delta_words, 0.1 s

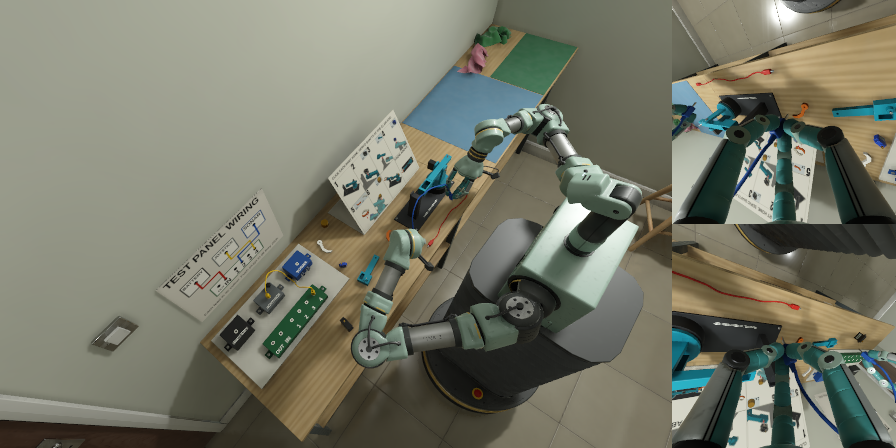R 319 1053 753, -33 90 -29, -67 -44 -60, 8, tips 0 -9 146, 8 7 147, -16 6 152. L 143 1054 557, 19 87 46, -34 49 -80, 8, tips 0 8 146, 13 -7 150, -12 -6 150. Base. Camera 2069, -9 85 52, 99 10 0

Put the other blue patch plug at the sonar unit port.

R left 1 near 1 tipaway 0 close 8t500500500i485498493m515498495 L left 1 near 2 close 8t500500501i494501498m507501498 B501539501
